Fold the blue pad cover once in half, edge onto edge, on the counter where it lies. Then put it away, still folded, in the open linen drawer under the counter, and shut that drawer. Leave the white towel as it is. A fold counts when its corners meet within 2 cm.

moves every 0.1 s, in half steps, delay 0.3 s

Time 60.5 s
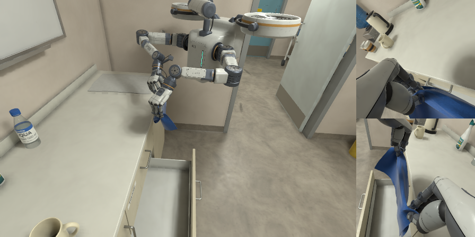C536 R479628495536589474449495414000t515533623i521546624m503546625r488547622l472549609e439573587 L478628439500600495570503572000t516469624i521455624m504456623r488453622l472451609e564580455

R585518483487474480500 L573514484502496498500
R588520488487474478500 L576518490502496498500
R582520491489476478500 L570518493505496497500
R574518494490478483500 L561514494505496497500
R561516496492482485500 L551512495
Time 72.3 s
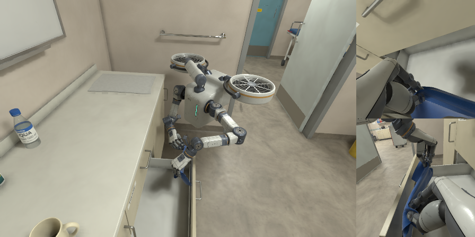C536 R514722484569566470474484405000t516534623i521548625m503545625r488547622l472549609e490735576 L504722429500600497589501545000t517468624i521454624m504457623r488453622l472451609e592673459

R490514458502500512500e459480472 L475510460
R490520456502500514500e461476473 L474518456
R489530460502500514500e465478479 L475526460500498500500
R491544475502500512500e464482495 L481542473
R496560487500500512500e464486509 L488558484500500500500
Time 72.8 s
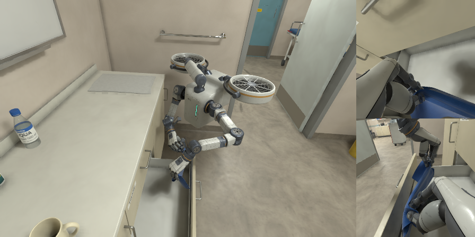C536 R513724477565570471476483404000t516534623i521548625m503545625r488547622l472549609e484732572 L501724424500600498589501545000t517468624i521454624m504457623r488453622l472451609e587674457

R494572497500500514500e465488517 L493568491
R498494502498500500500 L499478504
R500496502t503533483
Lm501507496
R498498502500500500500
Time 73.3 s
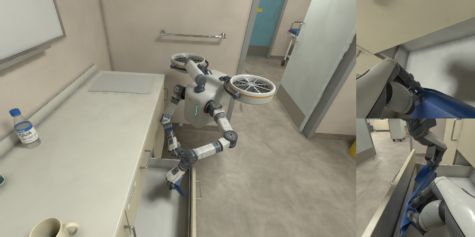C536 R513731471560575472477483404000t517535623i521549625m503545625r488547622l472549609e479729569 L497735418501600499589500546000t517468624i521455624m504457623r488453622l472451609e579678456

hold
R498502500e506502499
Re514506498
hold
Re514506498
